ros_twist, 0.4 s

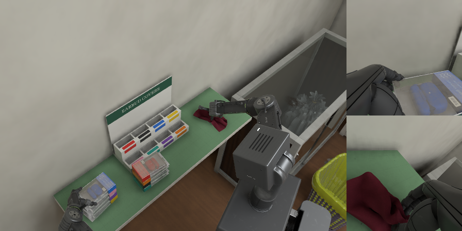R 422 -635 873, 10 1 -100, 5 -100 0, 19, tips 13 22 104, 17 52 105, 4 56 105, -10 56 102, -23 51 92. L 671 119 968, -13 -65 -75, -98 21 -1, 81, tips 14 9 103, 19 -90 104, 3 -86 106, -11 -87 102, -23 -82 89. Base. Camera 93 479 2207, 30 -57 -76, -87 -49 3

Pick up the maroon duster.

right_twist: {linear: {x: 0.000, y: 0.000, z: 0.000}, angular: {x: 0.00, y: 0.00, z: 0.00}}
right_gripper: {position: 0.006}
right_thumb: {thumb_x: 0.000, thumb_y: 0.013, thumb_z: 0.000}
right_index: {index_x: 0.000, index_y: -0.017, index_z: 0.000}
right_middle: {middle_x: 0.000, middle_y: -0.015, middle_z: 0.000}
right_ring: {ring_x: 0.000, ring_y: -0.015, ring_z: 0.000}
right_little: {little_x: 0.000, little_y: -0.015, little_z: 0.000}
left_twist: {linear: {x: 0.000, y: 0.000, z: 0.000}, angular: {x: 0.00, y: 0.00, z: 0.00}}
left_gripper: {position: 0.070}
left_thumb: {thumb_x: -0.003, thumb_y: 0.002, thumb_z: 0.000}
left_index: {index_x: 0.000, index_y: 0.000, index_z: 0.000}
left_middle: {middle_x: 0.000, middle_y: 0.000, middle_z: 0.000}
left_ring: {ring_x: 0.004, ring_y: 0.002, ring_z: 0.000}
left_little: {little_x: 0.000, little_y: 0.000, little_z: 0.000}
cmd_vel: {linear: {x: 0.000, y: 0.000}, angular: {z: 0.000}}
